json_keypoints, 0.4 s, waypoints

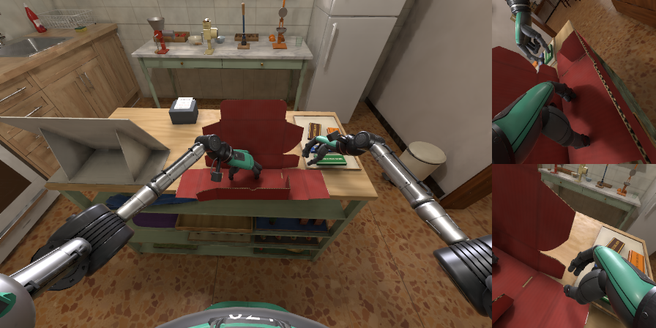R 605 -213 884, -2 41 -91, 98 17 5, 25, tips 15 27 125, 24 66 125, 7 67 125, -10 40 67, -21 39 59. L 548 29 838, 18 1 -98, -16 99 -2, 80, tips 15 1 125, 24 -94 125, 7 -94 125, -10 -41 66, -22 -39 60. Base. Head 2 45. Camera 95 3 1395, 68 3 -73, 4 -100 0
{"right": {"points": [608.0, -262.4, 993.9, 583.3, -216.9, 883.3, 627.4, -209.5, 885.5], "thumb": [15.2, 26.8, 124.7], "index": [23.7, 66.5, 125.1], "middle": [6.6, 66.7, 125.2], "ring": [-10.0, 40.1, 66.5], "little": [-21.0, 39.2, 59.4]}, "left": {"points": [526.3, 27.2, 955.6, 539.9, 77.8, 836.8, 555.6, -20.5, 838.4], "thumb": [15.1, 0.6, 124.7], "index": [23.8, -93.7, 125.3], "middle": [6.7, -94.2, 125.4], "ring": [-9.9, -40.7, 65.9], "little": [-21.6, -39.0, 59.7]}, "base": [0.0, 0.0, 0.000], "head": [0.038, 0.784]}

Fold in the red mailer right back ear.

{"right": {"points": [625.4, -228.0, 966.1, 600.4, -182.4, 855.7, 644.9, -176.4, 857.2], "thumb": [15.3, 26.8, 124.7], "index": [23.7, 67.0, 125.8], "middle": [6.6, 66.9, 125.9], "ring": [-10.0, 40.2, 66.7], "little": [-20.7, 39.2, 59.4]}, "left": {"points": [526.7, 28.8, 938.6, 539.0, 81.8, 820.2, 554.9, -18.7, 820.6], "thumb": [15.2, 0.3, 124.0], "index": [24.7, -97.9, 124.4], "middle": [6.6, -94.4, 125.4], "ring": [-9.9, -40.7, 66.0], "little": [-21.1, -39.1, 59.2]}, "base": [0.1, 0.1, 0.000], "head": [0.035, 0.784]}
